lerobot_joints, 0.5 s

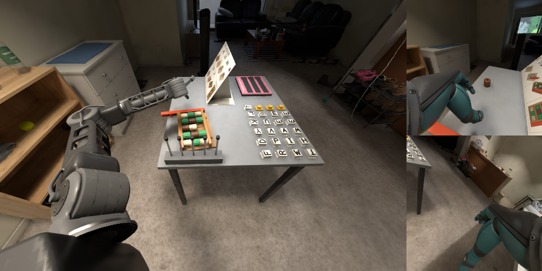R joints 22 115 -15 133 88 -52 43, 433 -365 162, 0 0 -100, 100 0 0, 96, tips 15 -12 123, 21 106 124, 4 106 125, -13 107 122. L joints 126 106 -121 103 29 -81 119, 418 763 108, 49 29 -83, 33 -94 -13, 29, tips 15 -16 124, 15 -77 125, 7 -43 75, -10 -40 66. Torso joints 226. Base. Head 63 49. Camera 195 70 558, 30 59 -75, 89 -45 0
{"right_j1.pos": 21.8, "right_j2.pos": 114.6, "right_j3.pos": -14.6, "right_j4.pos": 132.6, "right_j5.pos": 88.2, "right_j6.pos": -51.5, "right_j7.pos": 43.3, "right_grip.pos": 100, "right_thumb_x.pos": 14.9, "right_thumb_y.pos": -12.0, "right_thumb_z.pos": 123.1, "right_index_x.pos": 21.1, "right_index_y.pos": 105.6, "right_index_z.pos": 124.2, "right_middle_x.pos": 3.9, "right_middle_y.pos": 106.2, "right_middle_z.pos": 125.3, "right_ring_x.pos": -12.5, "right_ring_y.pos": 106.7, "right_ring_z.pos": 121.6, "left_j1.pos": 126.2, "left_j2.pos": 106.4, "left_j3.pos": -121.3, "left_j4.pos": 102.6, "left_j5.pos": 28.7, "left_j6.pos": -81.2, "left_j7.pos": 119.0, "left_grip.pos": 30, "left_thumb_x.pos": 14.7, "left_thumb_y.pos": -16.5, "left_thumb_z.pos": 123.9, "left_index_x.pos": 15.1, "left_index_y.pos": -77.0, "left_index_z.pos": 125.3, "left_middle_x.pos": 6.5, "left_middle_y.pos": -43.4, "left_middle_z.pos": 74.5, "left_ring_x.pos": -9.8, "left_ring_y.pos": -40.3, "left_ring_z.pos": 65.6, "t1.pos": 226.2, "forward.pos": 0.0, "left.pos": 0.0, "turn_left.pos": 0.0, "pan.pos": 63.0, "tilt.pos": 48.7}

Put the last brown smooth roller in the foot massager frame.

{"right_j1.pos": 21.8, "right_j2.pos": 114.6, "right_j3.pos": -14.4, "right_j4.pos": 132.5, "right_j5.pos": 88.4, "right_j6.pos": -51.7, "right_j7.pos": 43.2, "right_grip.pos": 100, "right_thumb_x.pos": 14.9, "right_thumb_y.pos": -11.9, "right_thumb_z.pos": 123.1, "right_index_x.pos": 21.1, "right_index_y.pos": 105.6, "right_index_z.pos": 124.2, "right_middle_x.pos": 3.9, "right_middle_y.pos": 106.2, "right_middle_z.pos": 125.3, "right_ring_x.pos": -12.6, "right_ring_y.pos": 106.7, "right_ring_z.pos": 121.6, "left_j1.pos": 122.7, "left_j2.pos": 100.9, "left_j3.pos": -127.9, "left_j4.pos": 83.7, "left_j5.pos": 24.3, "left_j6.pos": -59.8, "left_j7.pos": 139.3, "left_grip.pos": 30, "left_thumb_x.pos": 14.8, "left_thumb_y.pos": -16.2, "left_thumb_z.pos": 123.9, "left_index_x.pos": 15.1, "left_index_y.pos": -76.9, "left_index_z.pos": 125.3, "left_middle_x.pos": 6.5, "left_middle_y.pos": -43.4, "left_middle_z.pos": 74.6, "left_ring_x.pos": -9.9, "left_ring_y.pos": -40.4, "left_ring_z.pos": 65.3, "t1.pos": 225.0, "forward.pos": 0.0, "left.pos": 0.0, "turn_left.pos": 0.0, "pan.pos": 62.9, "tilt.pos": 48.7}
